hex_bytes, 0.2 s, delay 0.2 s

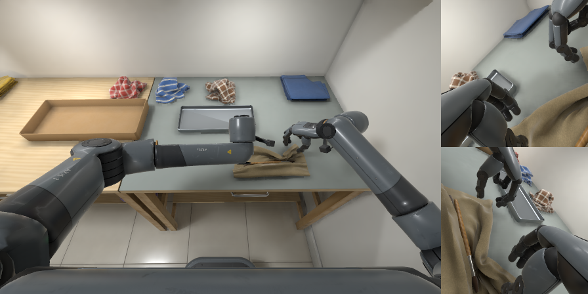R 284 589 427, 0 100 0, -67 0 75, 33, tips 16 22 124, 26 72 125, 6 72 125, -13 40 67. L 103 589 441, 0 100 -1, -26 -1 -97, 33, tips 17 -22 124, 26 -71 125, 6 -72 124, -13 -40 66. Base. Head 0 54. Camera 629, 0 81 58, 100 0 0

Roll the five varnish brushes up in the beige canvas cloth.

7F881183A800800800A5680080080080080080080080080080080080080381083D800800800A04800800800800800800800800800800800800800800800800800
